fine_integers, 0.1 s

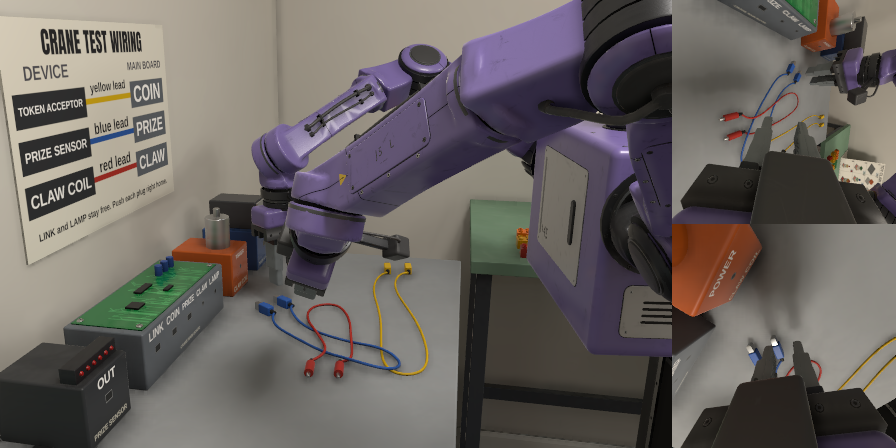R 532 -154 51, -1 0 -100, -75 -67 1, 26. L 463 75 137, 17 -74 -65, -24 -67 70, 32. Base. Camera 378 843 433, 6 -96 -28, -100 -7 0
53220,-15402,5102,28658,-12812,-241,2569,46278,7480,13728,22900,-1926,3264,3196,0,0,0

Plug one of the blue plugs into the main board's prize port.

53373,-15390,4792,28722,-12867,-137,2569,46218,7458,13757,22853,-1922,3294,3196,7,0,-3
